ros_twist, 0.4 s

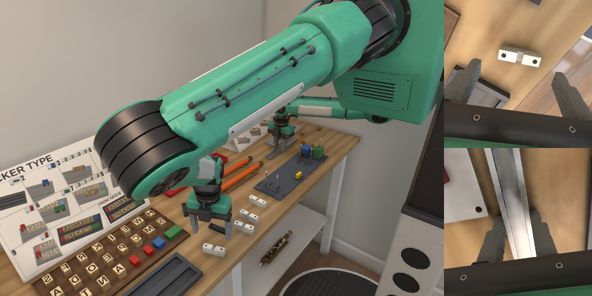R 492 -236 14, 0 -1 -100, -100 0 0, 30. L 324 385 82, 0 -1 -100, -91 -42 0, 86. Base. Camera -131 801 694, 60 -63 -49, -74 -67 -5

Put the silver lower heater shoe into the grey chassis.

right_twist: {linear: {x: -0.013, y: 0.015, z: 0.127}, angular: {x: 0.01, y: 0.01, z: 0.00}}
right_gripper: {position: 0.019}
left_twist: {linear: {x: 0.000, y: 0.000, z: 0.000}, angular: {x: 0.00, y: 0.00, z: 0.00}}
left_gripper: {position: 0.086}
cmd_vel: {linear: {x: 0.000, y: 0.000}, angular: {z: 0.000}}
